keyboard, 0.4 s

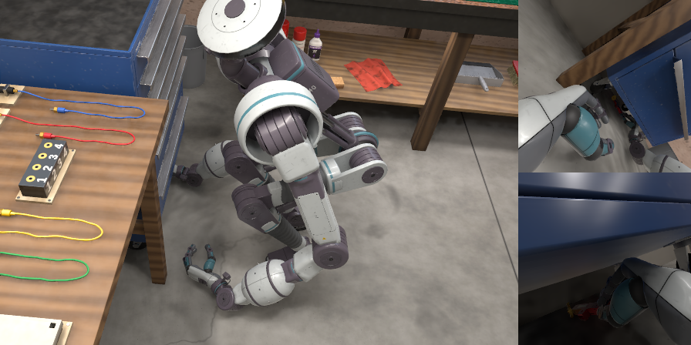R -419 1690 1594, -87 39 -30, -48 -51 71, 3, tips 21 42 153, 30 56 149, 5 75 155. L -114 1652 1168, -4 1 100, 98 -17 5, 34, tips 21 -31 153, 30 -85 155, 6 -85 155. Base. Camera 1734, 5 72 70, 100 -7 0

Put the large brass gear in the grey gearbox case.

R> d9 s4 x3
